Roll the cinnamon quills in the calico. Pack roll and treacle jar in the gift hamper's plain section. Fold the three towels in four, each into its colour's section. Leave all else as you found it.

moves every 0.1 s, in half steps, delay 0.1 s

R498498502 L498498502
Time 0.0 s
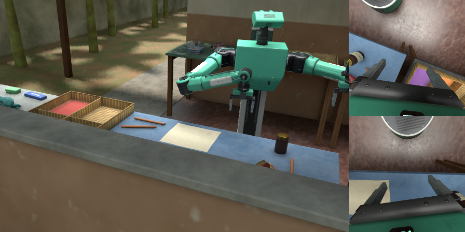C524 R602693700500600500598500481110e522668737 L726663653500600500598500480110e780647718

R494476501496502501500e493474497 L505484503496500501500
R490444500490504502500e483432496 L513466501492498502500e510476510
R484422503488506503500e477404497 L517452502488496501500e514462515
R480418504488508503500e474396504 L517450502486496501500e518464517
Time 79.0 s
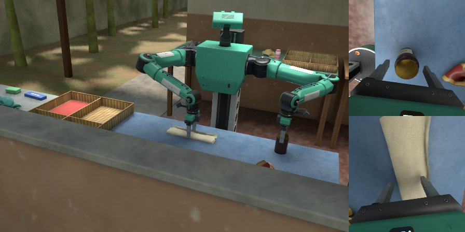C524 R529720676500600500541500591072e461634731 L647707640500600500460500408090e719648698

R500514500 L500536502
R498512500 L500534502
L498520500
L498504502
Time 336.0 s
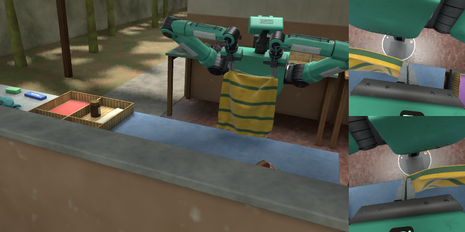C524 R583630699517591539592500460003e498581731 L635630677517590539592500460003e715590631

hold
hold
hold
B499495500
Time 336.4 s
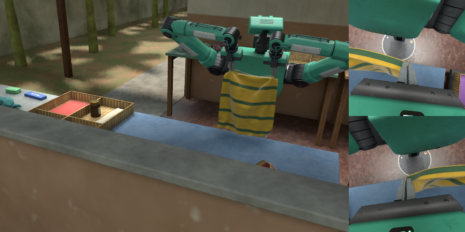C524 R583630699517591539592500460003e498581731 L635630677517590539592500460003e715590631

B496484500
R497498505 B492470500
B488458499
R490498510498500498500 B486449499
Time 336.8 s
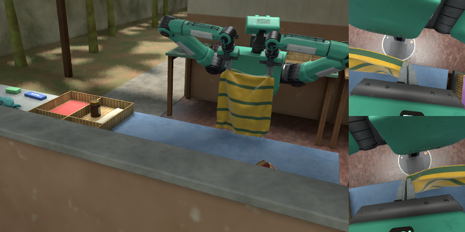C524 R574630706517591539592500460003e488581739 L626630684517590540592501460003e704589639

B485445499
B485446499
B486450498
B489458499
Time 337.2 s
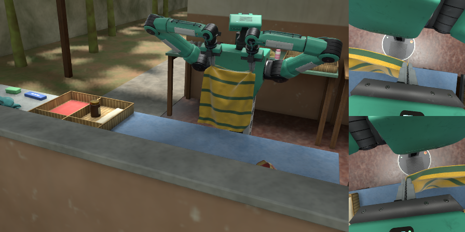C524 R554630722517591538591500460003e469581755 L606630700517590539591500459003e685590654

B492470499
B496484499
hold
hold
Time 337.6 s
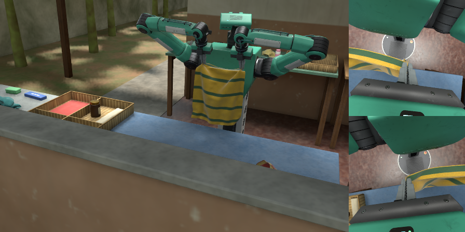C524 R547630728518591538591499459003e463580760 L598630705517590539591500459003e679590659

hold
hold
hold
hold
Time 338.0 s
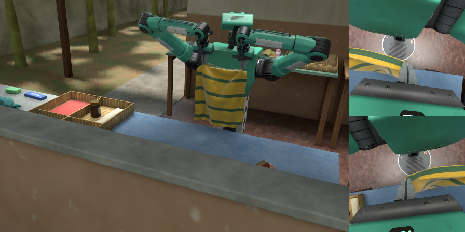C524 R547630728517591538591500459003e462581761 L599630705517590539591500459003e678590659

hold
hold
hold
hold
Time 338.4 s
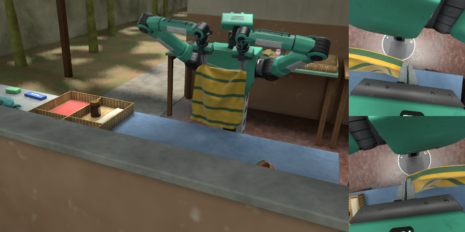C524 R547630727517591538591500459003e462581760 L599630705517590539591500459003e678590659

hold
hold
hold
hold
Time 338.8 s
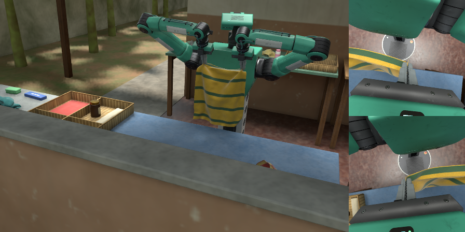C524 R547630728517591538591500459003e462581760 L599630705517590539591500459003e679590659

hold
hold
hold
R504518507 L504516507
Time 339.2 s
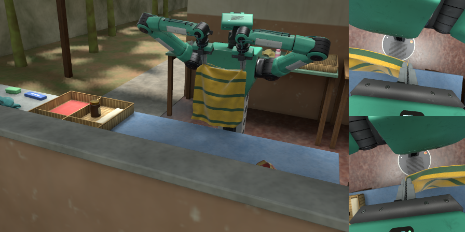C524 R547630728517591538591500459003e463581760 L599630705517590539591500459003e679590659

R507536515 L509534512
R508542517500498500500 L511542514498498500500
R507542515 L509542512
R504552511e495514487 L506552507
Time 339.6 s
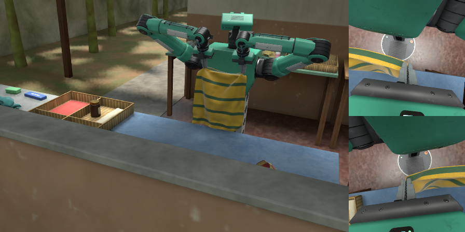C524 R549639730517591539592500460003e461583759 L601639707517591539592500460002e680593657

R501566504e496518480 L502566502
R500570498e495522477 L500572502
R500572498e494526473 L500574502
R498572498e494526473 L500572502
